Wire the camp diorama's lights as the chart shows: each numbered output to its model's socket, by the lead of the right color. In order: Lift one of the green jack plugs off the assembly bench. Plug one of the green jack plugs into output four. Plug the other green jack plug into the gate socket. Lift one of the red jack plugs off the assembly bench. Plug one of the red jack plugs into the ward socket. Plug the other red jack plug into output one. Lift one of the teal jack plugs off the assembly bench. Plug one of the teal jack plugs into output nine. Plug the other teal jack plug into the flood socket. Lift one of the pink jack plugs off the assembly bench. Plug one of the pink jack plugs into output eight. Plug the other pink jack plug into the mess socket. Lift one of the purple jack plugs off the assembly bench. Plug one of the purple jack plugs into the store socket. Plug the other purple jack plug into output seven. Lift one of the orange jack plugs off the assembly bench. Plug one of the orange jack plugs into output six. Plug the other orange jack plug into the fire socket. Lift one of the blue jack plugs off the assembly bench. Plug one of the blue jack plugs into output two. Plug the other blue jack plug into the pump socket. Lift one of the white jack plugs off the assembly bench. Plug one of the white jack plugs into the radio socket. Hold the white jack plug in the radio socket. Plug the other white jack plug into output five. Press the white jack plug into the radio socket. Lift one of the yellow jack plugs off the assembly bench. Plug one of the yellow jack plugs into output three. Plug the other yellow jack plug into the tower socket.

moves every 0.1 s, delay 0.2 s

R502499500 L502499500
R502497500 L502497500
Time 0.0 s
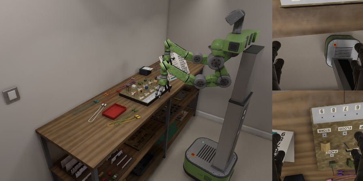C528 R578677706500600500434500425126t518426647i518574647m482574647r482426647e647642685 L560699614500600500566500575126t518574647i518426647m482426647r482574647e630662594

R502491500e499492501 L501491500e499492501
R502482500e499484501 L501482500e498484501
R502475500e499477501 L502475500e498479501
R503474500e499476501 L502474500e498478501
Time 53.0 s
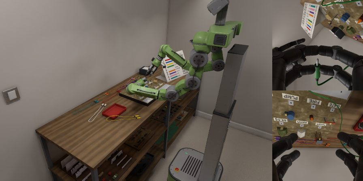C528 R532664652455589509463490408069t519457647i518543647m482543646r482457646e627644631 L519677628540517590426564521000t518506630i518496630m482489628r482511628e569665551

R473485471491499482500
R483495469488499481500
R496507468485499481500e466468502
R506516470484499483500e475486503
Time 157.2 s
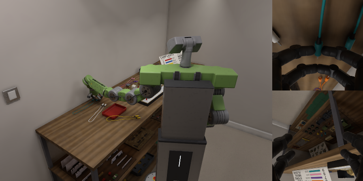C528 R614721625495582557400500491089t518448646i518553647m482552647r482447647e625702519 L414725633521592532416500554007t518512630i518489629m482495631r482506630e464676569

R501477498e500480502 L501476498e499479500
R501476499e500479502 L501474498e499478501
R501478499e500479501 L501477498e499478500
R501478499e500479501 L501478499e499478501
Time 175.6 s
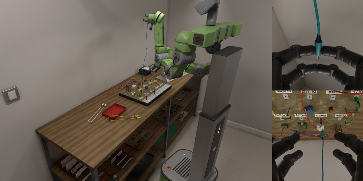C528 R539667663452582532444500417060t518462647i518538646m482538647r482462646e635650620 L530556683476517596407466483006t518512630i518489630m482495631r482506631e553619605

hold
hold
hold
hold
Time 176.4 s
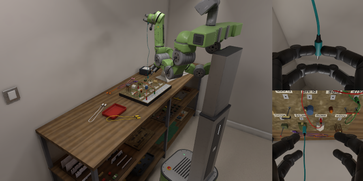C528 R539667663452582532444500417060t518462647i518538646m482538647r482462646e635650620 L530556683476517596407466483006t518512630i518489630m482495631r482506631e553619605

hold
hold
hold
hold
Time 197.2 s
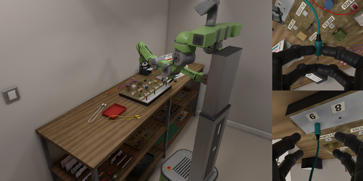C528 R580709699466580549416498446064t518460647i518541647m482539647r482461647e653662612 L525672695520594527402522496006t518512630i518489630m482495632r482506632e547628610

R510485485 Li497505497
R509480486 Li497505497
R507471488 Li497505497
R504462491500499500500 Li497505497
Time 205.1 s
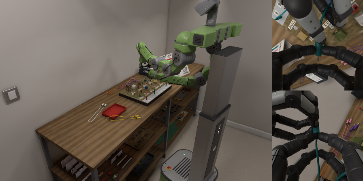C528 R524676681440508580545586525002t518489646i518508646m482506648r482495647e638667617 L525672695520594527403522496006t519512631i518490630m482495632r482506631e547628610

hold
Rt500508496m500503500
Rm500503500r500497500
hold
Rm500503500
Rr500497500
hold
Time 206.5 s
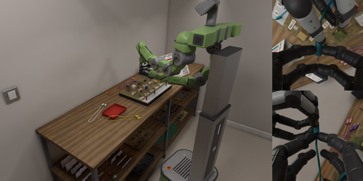C528 R524676681440508580545586525001t518490646i518507646m482512648r482489647e638667617 L525671695520594527403522496006t519512631i518490630m482494632r482506632e547628610

L498488496t500503500i500497500m500498499r500502499
L497484496t500506500i500493500m500489499r500510499
L496482495t500511501i500488500m500485499r500515499
L494474493t500514500i500483500m500481499r500519500
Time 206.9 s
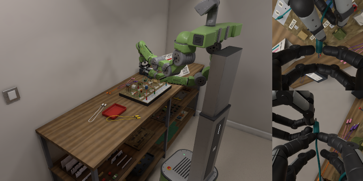C528 R524676681440508580545586525001t518490646i518507646m482512648r482489647e638667617 L525669694520594528402522496011t519515631i518488630m482492632r482508631e547627609

R502501498498500501500 L490468490501499500500t500516504i500481506m500481502r500519503
R512509496490501504500 L484469489507497500500t500514509i500484510m500482508r500518508
R522517495482502507500 L478476487513494501500t500508507i500490507r500512507
R526517496478504508500 L470485478515491504500t500502503m500494505
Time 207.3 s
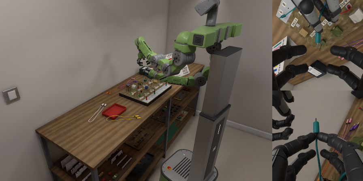C528 R525676681440509579545586524001t518490646i518507646m482512648r482489648e638667617 L522658692519594529403522495042t519530632i518472632m482474631r482526631e545622609

R525513498477506509500 L465492470513487508500t500499499
R522509501478507510500 L465498462509485510500t500500499
R520506503479509509500 L470503457504485510500t500500499
R518503505479510509500 L477508454501484510500
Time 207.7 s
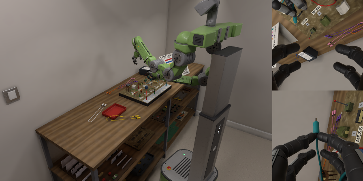C528 R534683680442526577534594495001t518490646i518507646m482512648r482489647e646666616 L509651684508587548402517486059t519537638i518462639m482462639r482538638e544631597

R516500507479511509500 L483512453499483510500t500501501
R514498508479512509500 L492514451497483509500
R512497509480513509500 L501516450497483508500t500501501
R510497509480513509500 L511520452498485507500
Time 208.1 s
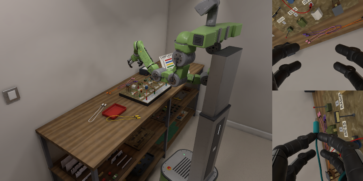C528 R542686682448542574518591461001t518490646i518507646m482512648r482489647e649664615 L498654665483584551407504464059t519537638i518462639m482462639r482538638e549644583

R509496509480513508500 L521523457499488504500
R508495509480513508500 L530526465500492501500
R507495510480513509500 L537528474501496499500
R506496510481513509500 L542529482502500497500
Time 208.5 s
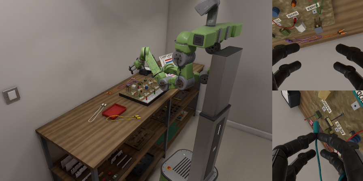C528 R547685686455557568497575435001t518490646i518507646m482512648r482489648e646661616 L501661644465583544417495444060t519538639i518462639m482462639r482538638e562655568

R505497510481513509500 L542526488503503496500
R503498509480513509500 L528516494502503497500
R502501508480513509500 L511507498
R501505506480512509500 L502502500
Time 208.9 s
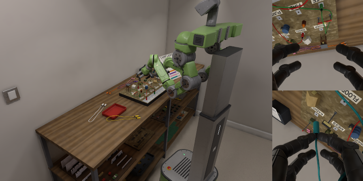C528 R549684690458570558473552419001t518490646i518507646m482512648r482489648e642658619 L517672636466582547418499443060t519538639i518462639m482462639r482538638e575662553

R501509504480512509500
R500512502481512509500
R499518499482512509500
R500528498487508506500
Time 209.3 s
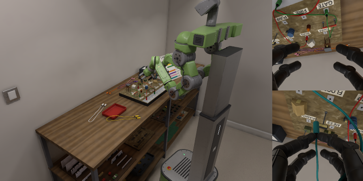C528 R549687692458580543452521415001t518490646i518507646m482512648r482489648e638655624 L520674636468582547417500444060t519538639i518462639m482462639r482538638e576663551

R500537498494503503500
R501533498498501501500
R501521498
R501510499
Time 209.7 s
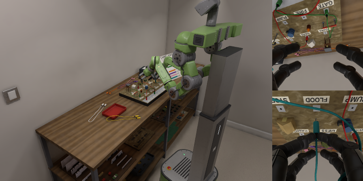C528 R549699692455583533441500419001t518490646i518507646m482512648r482489648e637657625 L520674635468582547417500444060t519538639i518462639m482462639r482538638e576663551

hold
hold
hold
hold
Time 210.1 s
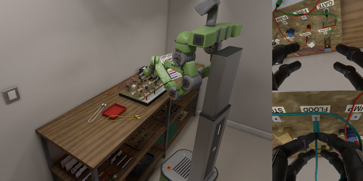C528 R549705692455583532441500419001t518490646i518507646m482512648r482489648e638658625 L520674635468582547417500444060t519538639i518462639m482462639r482538638e576663551

R501500500501501503500
R501501500503502506500
R502502500
R501502500501500502500
R499503501
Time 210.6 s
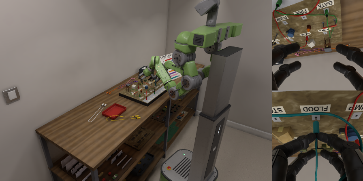C528 R549705692452581535440499420001t518490646i518507646m482512648r482489648e639659623 L520674636468582547417500444060t519538639i518462639m482462639r482538638e576663551

R498504502
R498505502
R500505500 Le499507502
R501503499
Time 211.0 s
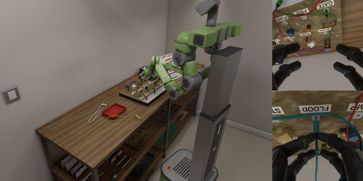C528 R548707693451580535440498420001t518490646i518507646m482512648r482489648e639660623 L520674635468582547417500444060t519538639i518462639m482462639r482538638e576663551

hold
hold
hold
R501503498
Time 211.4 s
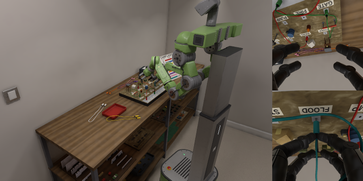C528 R548708693451580535440498420001t518490646i518507646m482512648r482489648e639660624 L520674635468582547417500444060t519538639i518462639m482462639r482538638e576664551

R502505497
R502508498
R501508499
R501510499
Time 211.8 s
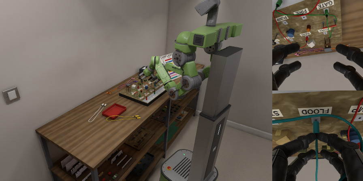C528 R548709692451580535440498420001t518490646i518507646m482512648r482489648e640660623 L520674635468582547417500444060t519538639i518462639m482462639r482538638e576664551

R502512499
R502511499t500506498i500490496m500503500r500497500
hold
hold
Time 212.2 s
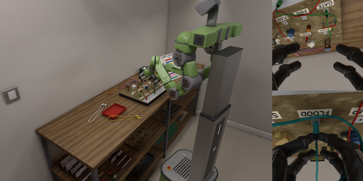C528 R548710692450579536440498420001t518490646i518507646m482512648r482489648e639661623 L520674635468582547417500444060t519538639i518462639m482462639r482538638e576664551

Rm500503499r500497499
Rt501496501i500508501m500500499r500500499
R501504499t501489501i500516500m500505499r500494499
R501502499t501481501i500524500m500510500r500489500
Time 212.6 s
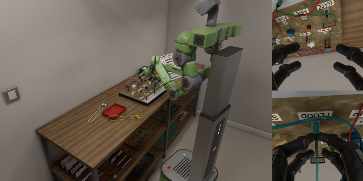C528 R548711692451579535440498420001t518490646i518507646m482515647r482485647e640661623 L520674635468582547417500444060t519538639i518462639m482462639r482538638e576664551

R501497499t501476499i500526499m500515500r500484500
R503493498t500482499i500519500m500518500r500482500
R507492495t500486500i500515500m500519500r500481500
R509491492t499487501i500514501m500519500r500481500
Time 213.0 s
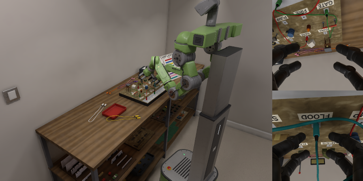C528 R548711692451580535440498420047t519468646i518531646m482526647r482474647e640661623 L520674636468582547417500444060t519538639i518462639m482462639r482538638e576664551

R512490491t500485501i500516501m500519500r500481500
R514489490t500489500i500512500
R514488490
R513485490
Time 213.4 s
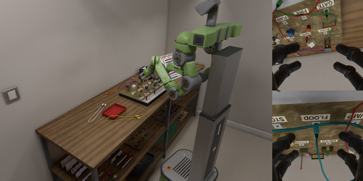C528 R553707689451580535440498420082t518450647i518549647m482549647r482452647e643660620 L520674635468582547417500444060t519538639i518462639m482462639r482538638e576664551

R512474491
R510463492
R509456491e502491498
R509455489499499499500e501491499
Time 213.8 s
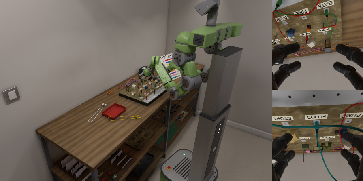C528 R557700686451580535440498420089t519447647i518553647m482553647r482447647e648659616 L520674636468582547417500444060t519538639i518462639m482462639r482538638e576664551

R510454483499498497500 Le499502500
R510457480500498496500
R507473485
hold
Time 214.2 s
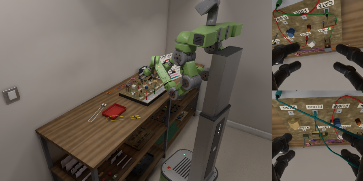C528 R562679680452581534441499419089t519447647i518552647m482553647r482447647e650654615 L520674636468582547417500444060t519538639i518462639m482462639r482538638e576664551

R500498498
hold
hold
B500500499
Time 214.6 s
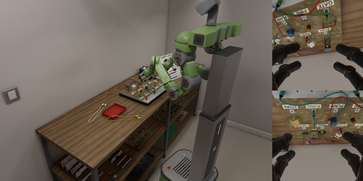C528 R563674677453581534441500419089t519447647i518553646m482553647r482447647e651652615 L520674635468582547417500444060t519538639i518462639m482462639r482538638e576664551

B503496491
B507488477
B511480462
B514473448
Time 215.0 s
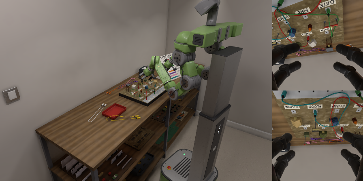C528 R565674679454581535440501420089t519447647i518553646m482553647r482447647e651652615 L521674638469582548416501445060t519538639i518462639m482462639r482538638e576664553

B517468438
R503501504 B519464432
B519463430
B518465433
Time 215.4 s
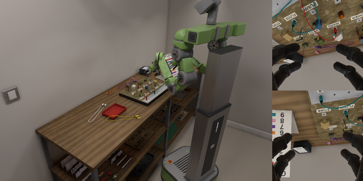C528 R589674702460582542428500431090t519447647i518553646m482553647r482447647e662652623 L539674668477582552409500460060t519538639i518462639m482462639r482538638e578664572

B516469439
R500498495500500500500 B513475450
B510481463
B506489479
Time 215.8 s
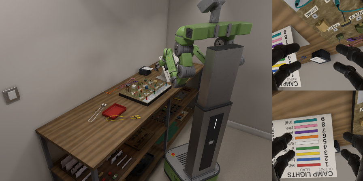C528 R622675722469582549416500446090t519447647i518553646m482553647r482447647e679652631 L567674699487582555402500478060t519538639i518462639m482462639r482538638e587664597

R497499498 B503496490
B506496486
B514490472
B522484456
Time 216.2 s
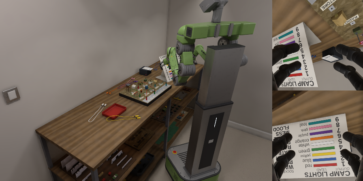C528 R633674727472582550413500451090t519447647i518553646m482553647r482447647e685652633 L576674707491582556401500484060t519538639i518462639m482462639r482538638e591664606

B527480443
B531476434
B533474430
B533474430
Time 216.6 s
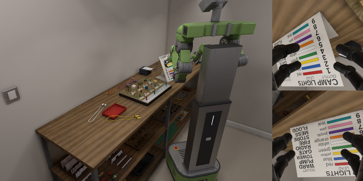C528 R654674738479582554407500464090t519447647i518553646m482553647r482447647e692652637 L595674726499582557400500498060t519538639i518462639m482462639r482538638e596664623

B530476435
B526479444
B520484456
R498498497 B513490470
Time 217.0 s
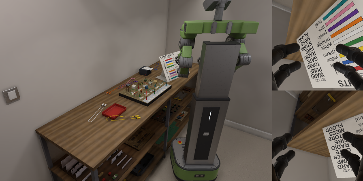C528 R690675751490582557401500483090t519447647i518553646m482553647r482447647e706652643 L630675751510582556402500518060t519538639i518462639m482462639r482538638e608664649

B506496486
hold
hold
hold
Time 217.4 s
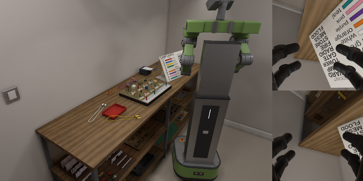C528 R703675752494582557400499491090t519447647i518553646m482553647r482447647e713652645 L643674757514582555403500525060t519538639i518462639m482462639r482538638e616664659

hold
hold
hold
hold
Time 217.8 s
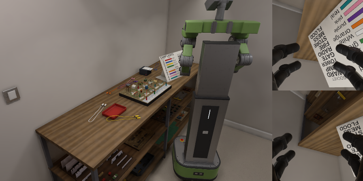C528 R702674752495582557400500491090t519447647i518553646m482553647r482447647e712652645 L642674757515582555403500525060t519538639i518462639m482462639r482538638e616664659

hold
hold
L488487509502492496500t500499499i500501499m500501499r500499499
L478476521504484492500
